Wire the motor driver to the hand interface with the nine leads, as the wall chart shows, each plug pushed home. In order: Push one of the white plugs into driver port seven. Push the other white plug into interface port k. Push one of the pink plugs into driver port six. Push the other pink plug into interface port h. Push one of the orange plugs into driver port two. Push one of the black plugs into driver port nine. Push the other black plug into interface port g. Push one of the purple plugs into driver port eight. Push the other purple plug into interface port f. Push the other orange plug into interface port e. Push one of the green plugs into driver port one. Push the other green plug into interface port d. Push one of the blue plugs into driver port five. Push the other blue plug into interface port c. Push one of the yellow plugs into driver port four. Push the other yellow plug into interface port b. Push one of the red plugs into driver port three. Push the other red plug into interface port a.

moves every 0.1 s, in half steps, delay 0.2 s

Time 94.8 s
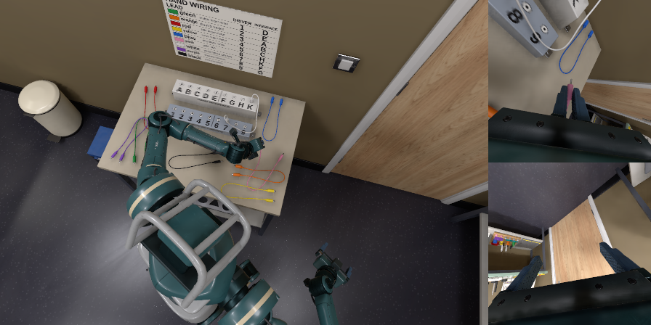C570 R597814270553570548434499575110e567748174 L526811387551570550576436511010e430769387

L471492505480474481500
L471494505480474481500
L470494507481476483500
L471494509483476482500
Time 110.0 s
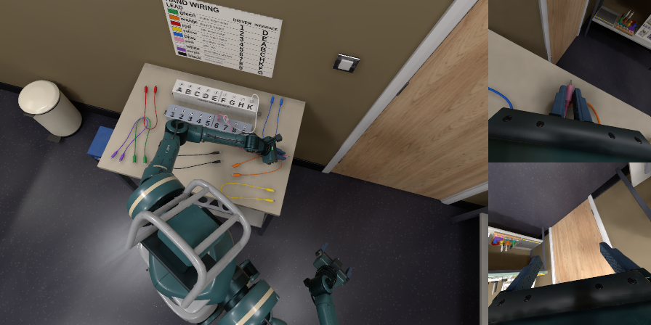C570 R597814270553570548434499575110e567748174 L555834381570571501502500400012e443778383

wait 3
L499478498500500504500
L495456496500500509500
L488450491500500512500
L481460486498500513500
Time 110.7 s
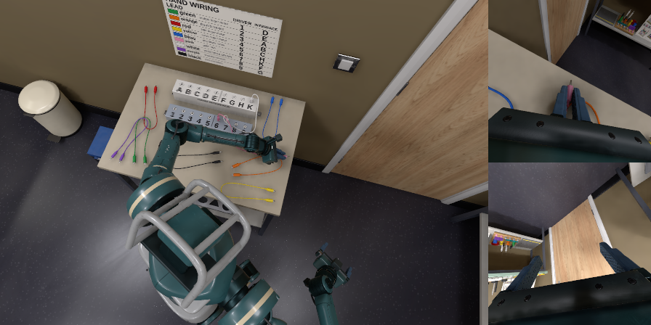C570 R597814270553570548434499575110e567748174 L555833381570572501502500400011e443777384

L472470481499502514500
L461482478499502514500
L455490477499500514500
L453492478498500513500
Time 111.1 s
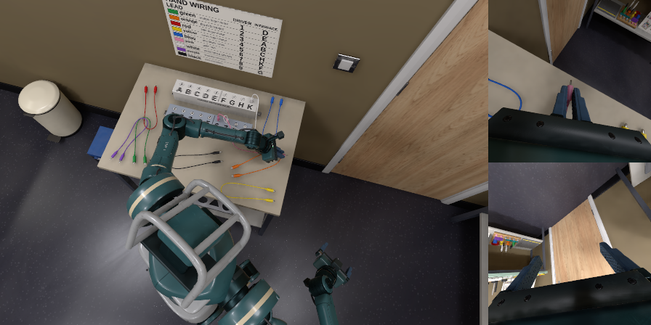C570 R597814270553570548434499575110e567748174 L551823378562578501502500400011e442771386

L454494475500502512500
L454494475500502512500
L453494478497502511500
L452496479497502511500
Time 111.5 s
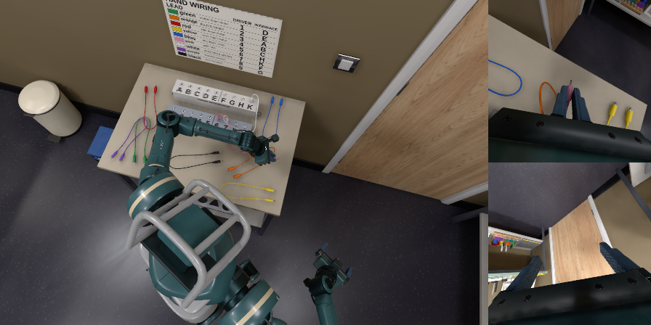C570 R597814270553570548434499575110e567748174 L540821373555584500501499400011e437768387

L452498479500500512500
L452498479500500512500
L450496480498500513500
L448496481498500513500
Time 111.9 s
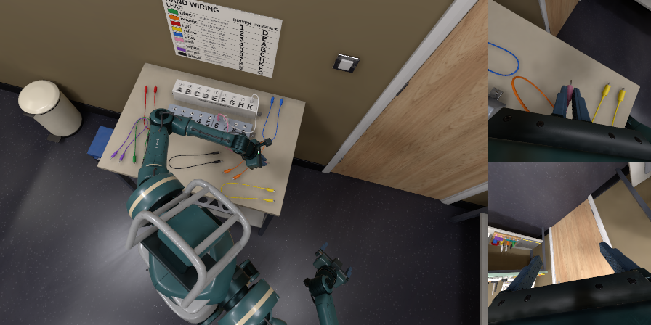C570 R597814270553570548434499575110e567748174 L530820368548588498501498400011e431766388

L450498480498500513500
L450500480498498513500
L449498482498498513500
L447496483498498513500
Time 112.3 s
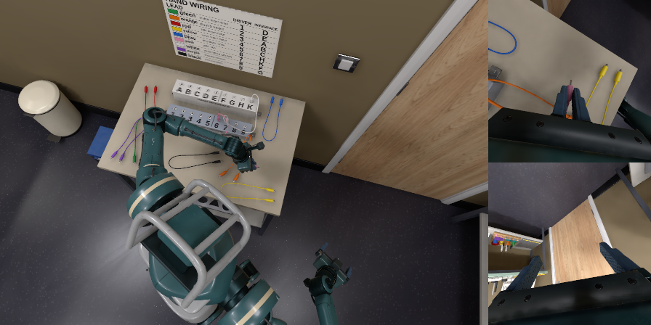C570 R597814270553570548434499575110e567748174 L519819363539592497501497400011e426764388

L448496485498496513500
L449498487498496513500
L449496489498496513500
L448494492498496513500
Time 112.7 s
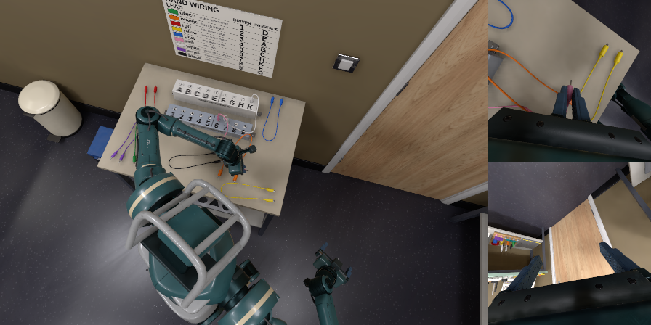C570 R597814270553570548434499575110e567748174 L507819360531595497504495400011e420761388

L449492494499496510500
L448490497499496510500
L447486499499494510500
L452486499499494510500
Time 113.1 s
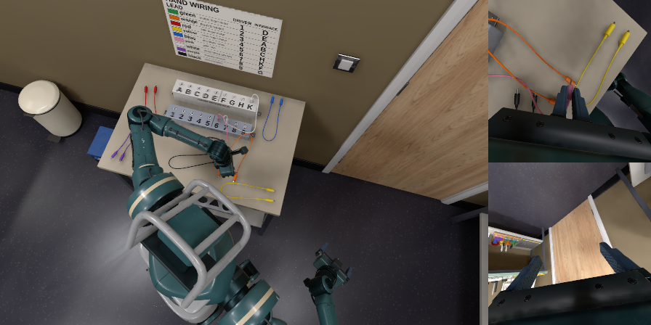C570 R597814270553570548434499575110e567748174 L495818358523597496507494400011e413759387

L472492499
L491498500
hold
hold
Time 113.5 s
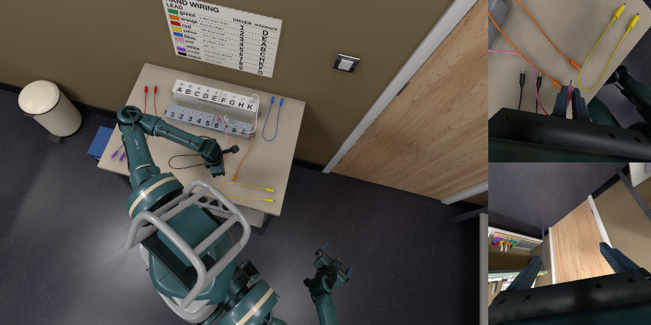C570 R597814270553570548434499575110e567748174 L486815357517598496511494401011e406756385

L514492508496484497500
L527484520494468494500
L530480522494464494500
L529480523493466495500
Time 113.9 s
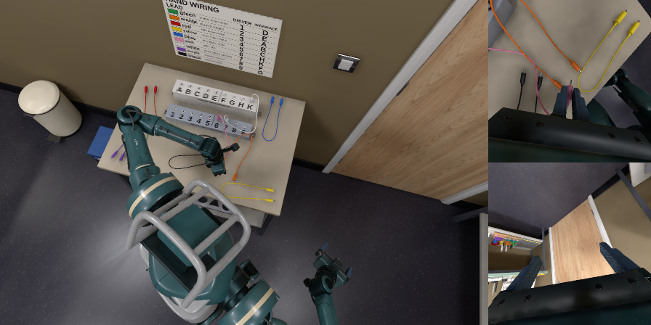C570 R597814270553570548434499575110e567748174 L488814359518598496519492402011e406755385

L527480524492466493500
L527482524492464493500
L524482523492464493500
L522482524492466493500
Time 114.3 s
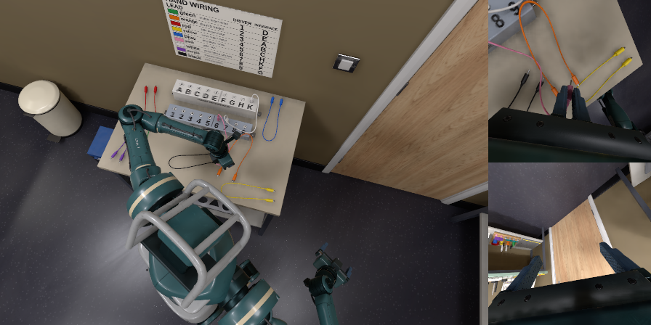C570 R597814270553570548434499575110e567748174 L494809364524597496544485411011e408755386

L521484525491466491500
L519484526491466491500
L514484526489466492500
L514484526489466492500
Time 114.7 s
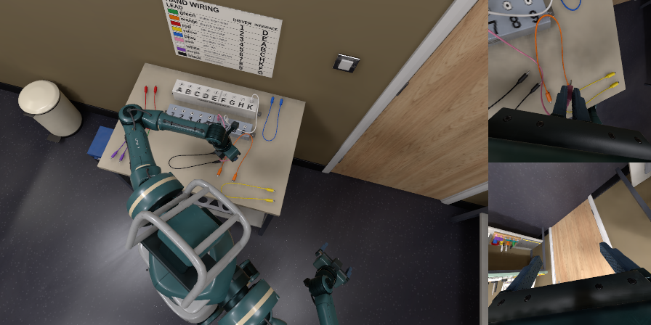C570 R597814270553570548434499575110e567748174 L499806369531595496565476428011e409755386

L515486528489466492500
L515488528489466492500
L515488528489466492500e496492500
L513488527486466492500
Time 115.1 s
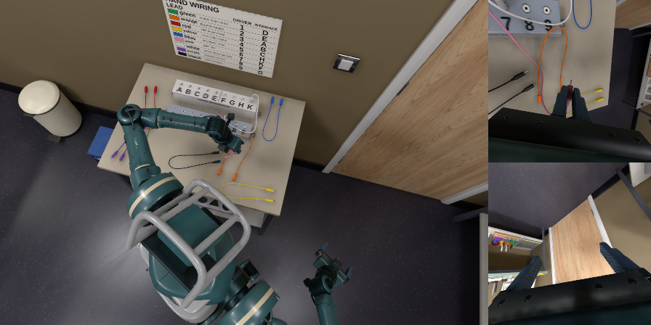C570 R597814270553570548434499575110e567748174 L502802375537593497579467449011e408754386

L513486527486466492500
L513488527486466492500
L514488529486468492500
L513488527486468492500
